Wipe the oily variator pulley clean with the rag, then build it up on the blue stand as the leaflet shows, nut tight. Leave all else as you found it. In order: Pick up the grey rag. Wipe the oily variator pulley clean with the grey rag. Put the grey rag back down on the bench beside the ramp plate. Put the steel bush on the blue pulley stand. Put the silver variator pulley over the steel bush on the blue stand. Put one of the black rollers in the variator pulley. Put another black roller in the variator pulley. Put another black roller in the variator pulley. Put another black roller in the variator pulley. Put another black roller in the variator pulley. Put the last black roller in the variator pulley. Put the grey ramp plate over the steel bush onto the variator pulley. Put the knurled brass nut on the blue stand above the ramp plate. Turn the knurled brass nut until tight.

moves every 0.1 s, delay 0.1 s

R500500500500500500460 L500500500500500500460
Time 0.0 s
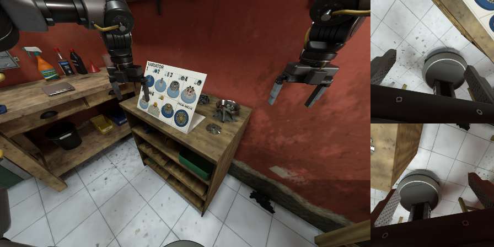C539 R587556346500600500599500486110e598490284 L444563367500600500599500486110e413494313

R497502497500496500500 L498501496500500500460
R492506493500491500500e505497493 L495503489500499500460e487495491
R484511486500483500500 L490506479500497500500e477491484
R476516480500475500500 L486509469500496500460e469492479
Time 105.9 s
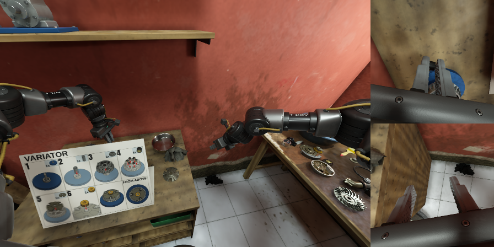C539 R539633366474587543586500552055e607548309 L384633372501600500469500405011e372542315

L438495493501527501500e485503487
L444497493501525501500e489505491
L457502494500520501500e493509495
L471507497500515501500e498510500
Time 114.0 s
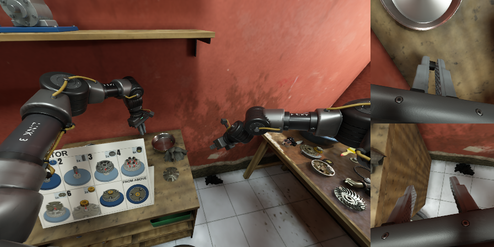C539 R539632366474587543586500552055e607547309 L429628384504600495445498416012e405538332

L455487459502544500500
L455490456503544501500
L450494462504542501500e443493464
L444499472503539500500e447505465
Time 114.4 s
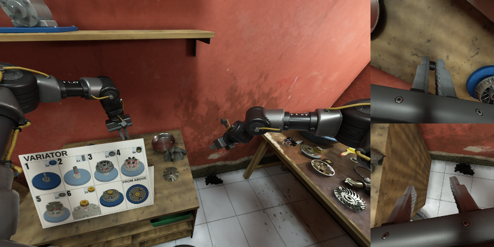C539 R539633366474587543586500552055e607548309 L410624368501600498407500462012e382531320

L437503486502534500500e458511471
L434507497501529501500
L433509505501524501500e481513486
L435510509500521501500e488515492
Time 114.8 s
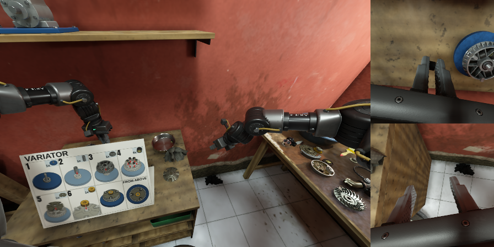C539 R539633366474587543586500552055e607548309 L384627365501600500400501503011e369536310

L439510511500518501500e495516499
L446510511500516501500e500514503
L459511509501512501500e503513506
L473513506501509500500e503514506
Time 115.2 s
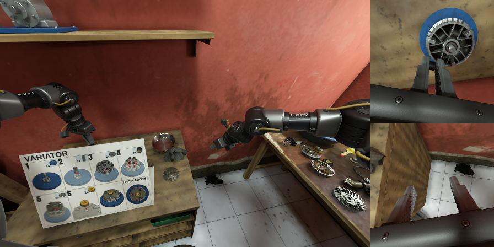C539 R539633366474587543586500552055e607548309 L363631369500600500403500525012e368542311

L486517504e502517505
L494520501500502500500
L497521500
L499517500
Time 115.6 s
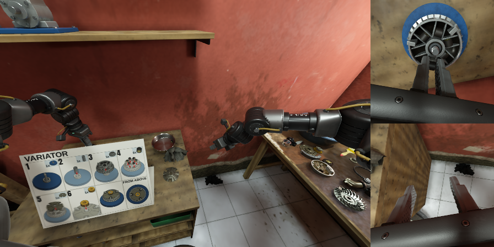C539 R539633366474587543586500552055e607548309 L359639370501600500404501529012e369548312

L500510500
L501503500
hold
hold
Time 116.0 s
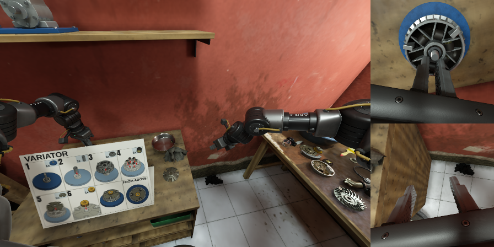C539 R539633366474587543586500552055e607548309 L359641370500600500404500529012e369550313

hold
L500500500500500500515
L500500500500500500504
L500498500
L500496500
L500490500
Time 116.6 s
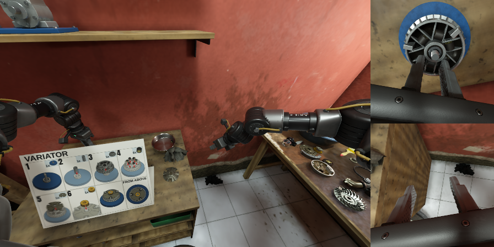C539 R539633366474587543586500552055e607548309 L359641370500600500404500529018e369549313

L501483499
L512480502500504500504
L531483506500512500500
L550491510500519501500
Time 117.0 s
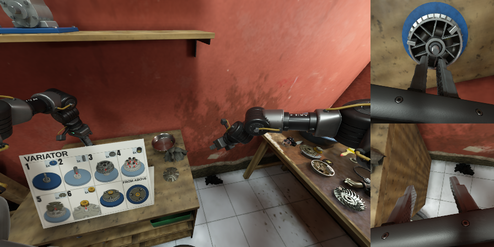C539 R539633366474587543586500552055e607548309 L364634371501600500407501535020e369545313

L563499512500523501500
L568504512500525500500
L569506512500526499500
L568506512500526499500
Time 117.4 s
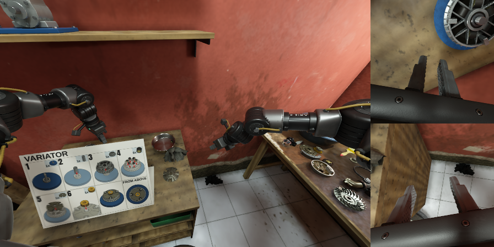C539 R539633366474587543586500552055e607548309 L386634375500600500421500561020e377543319

L568506512500526500500
L569506513500526500500
L569506513500526500500
L568506513500525499500
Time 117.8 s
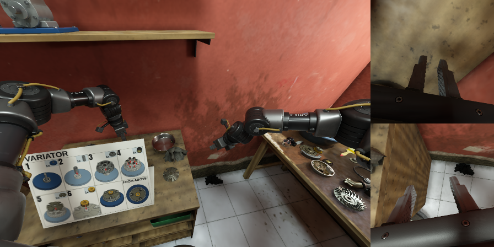C539 R539633366474587543586500552055e607548309 L413637380500600500448500585020e394544329

L567506513501525496500
L568507512502526493500
L567507512503526489500
L567506512502525487500
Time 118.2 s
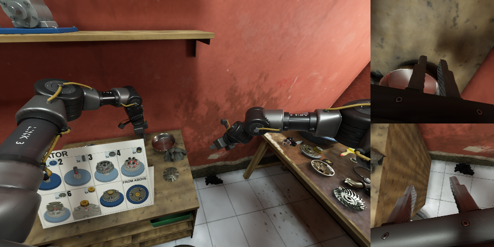C539 R539633366474587543586500552055e607548309 L440640385506600501481500598020e410546335

L566507512501525484500
L560506512500523484500
L548505510499518485500
L533503507499513487500
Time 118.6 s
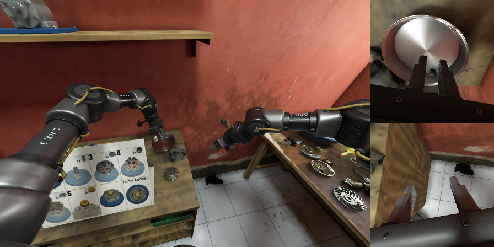C539 R539633366474587543586500552055e607548309 L465642390526597496514500599020e424552338

L518502503499507490500
L508501501499504494500
hold
L501500501500500499500
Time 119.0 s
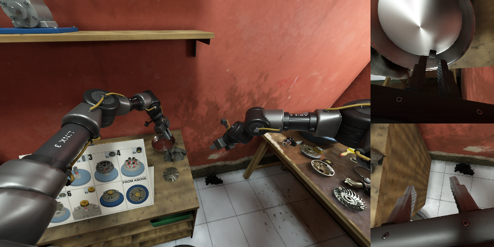C539 R539633366474587543586500552055e607548309 L473643391536593491524500597020e428556338

hold
hold
L500508498500499500500
L500516497500498500500
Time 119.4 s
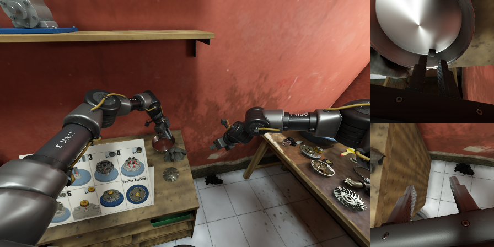C539 R539633366474587543586500552055e607548309 L473643391537593492523500597020e427556338

L500519497
L500515499
L501509500
L500505499500500500481
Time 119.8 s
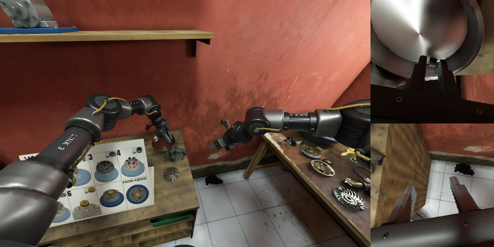C539 R539633366474587543586500552055e607548309 L473650391537593492522500598020e428560338

L500501500
hold
L500500500
L500498500
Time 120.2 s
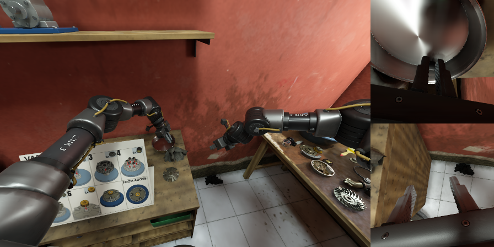C539 R539633366474587543586500552055e607548309 L473651391537593492522500598012e428561338

L500491500
L498481500500500501500
L491470497501499504500
L480466495501498507500
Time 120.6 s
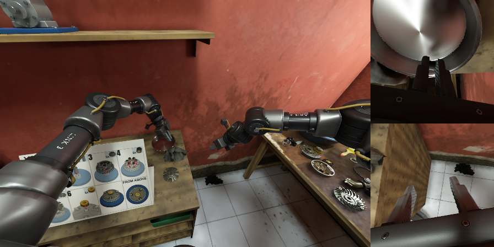C539 R539633366474587543586500552055e607548309 L472644390535593493521500598012e425555338

L462473491502496512500
L445485488502494516500
L436493486503493518500
L434495486502493518500
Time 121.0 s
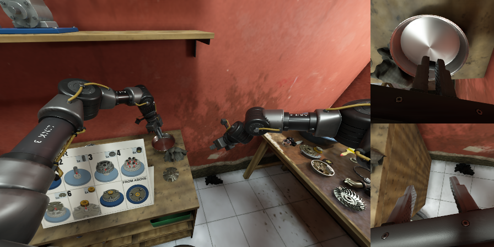C539 R539633366474587543586500552055e607548309 L453636386517599498514499599012e413544336

L435496486501493516500e469490490
L435495486500493512500e465494488
L434496486500493507500
L434496486500493502500
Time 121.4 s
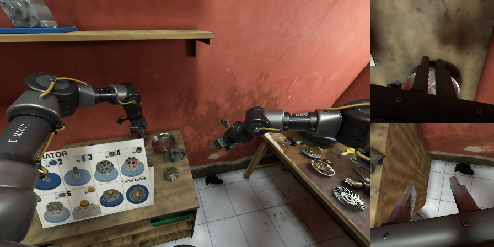C539 R539633366474587543586500552055e607548309 L427634381500600500504500600012e399540331

L434497486500493500500
L435497485500493500500
L436496486500493500500e460503476
L436496486500493501500e462506475
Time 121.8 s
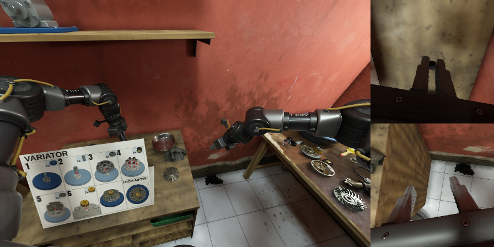C539 R539633366474587543586500552055e607548309 L401633375500600500495500600012e381540321

L435496486500493500500
L436497486499493500500
L439497487499493500500
L445497488500494501500
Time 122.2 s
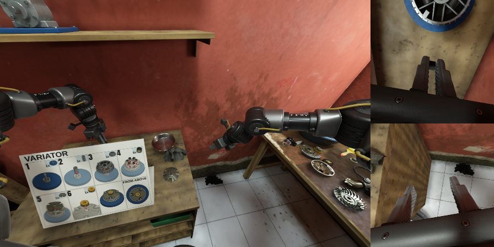C539 R539633366474587543586500552055e607548309 L375632370501600500485500599012e370542312

L458501491500495501500
L471507493500496501500
L484515497500497501500
L493520499500498500500
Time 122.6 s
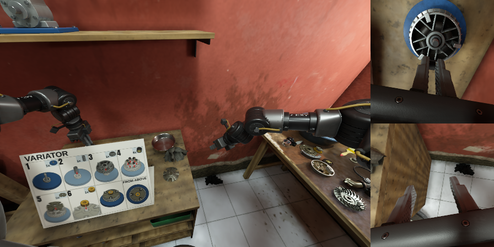C539 R539633366474587543586500552055e607548309 L362635367500600500479500598012e366544309

L498519500
L500516500500499500500
L500509500
hold
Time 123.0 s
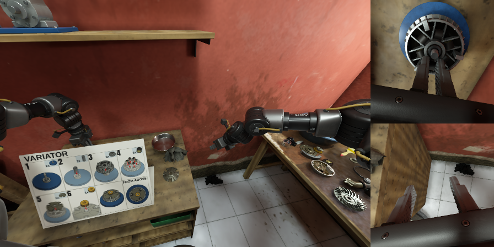C539 R539633366474587543586500552055e607548309 L362641367500600499478501597012e366548310

L500500500501500500500
hold
hold
hold
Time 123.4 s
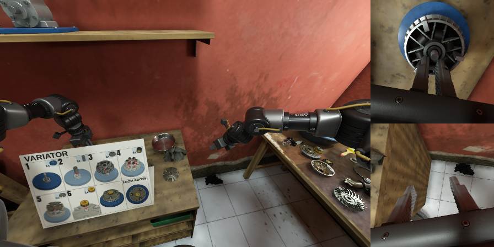C539 R539633366474587543586500552055e607548309 L362641367500600500478500597012e366548310

L501500499500500500514
L501500499500500500503
L500498500
L500496500
L500490500
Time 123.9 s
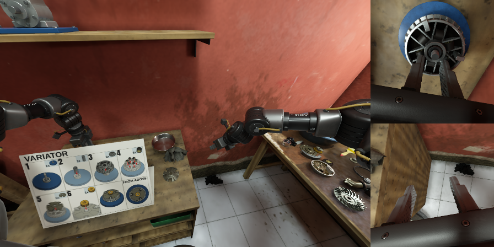C539 R539633366474587543586500552055e607548309 L362641367500600500478500597015e366548309

L501483500
L511479500500499500540
L530480500500498500540
L549486501501497501540
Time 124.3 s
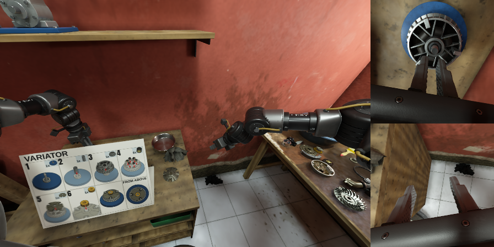C539 R539633366474587543586500552055e607548309 L364634367500600501477499597022e366544309

L562494502501497501540
L567501502501496501540e515496514
L569503502501496500540e520496518
L569502502502496500526e523498520
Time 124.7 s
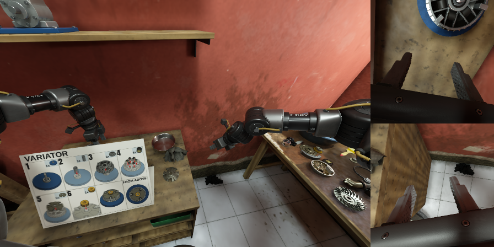C539 R539633366474587543586500552055e607548309 L389633368498600502472497596079e371542313

L569500501502496500500e526498521
L569498501501496500500e533496524
L569495501501497500500
L569491502501497499500
